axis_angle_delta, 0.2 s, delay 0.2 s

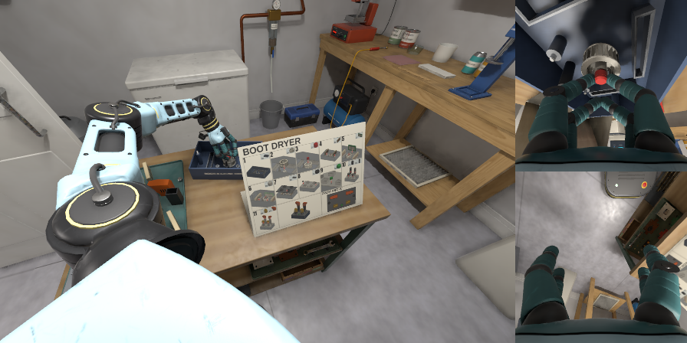R 381 -260 313, 0 0 -100, 0 100 0, 112, tips 19 -66 131, 19 66 131, -19 66 131, -19 -66 131. L 462 518 71, 19 -41 -89, 91 41 0, 12, tips 19 14 131, 19 -15 131, -19 -6 128, -19 6 128. Base. Head 42 48. Camera 111 53 604, 49 45 -74, 67 -74 0

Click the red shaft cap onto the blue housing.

right position: 0.0 0.0 0.0
left position: 0.0 -0.1 -0.7; rotation: -0.43 0.85 0.31 0.1; gripper: 0.0; thumb: 0.0 -2.1 -1.1; index: 0.0 3.2 -1.8; middle: 0.0 2.1 -1.4; ring: 0.0 -2.2 -1.3
base: 0.0 0.0 0.0
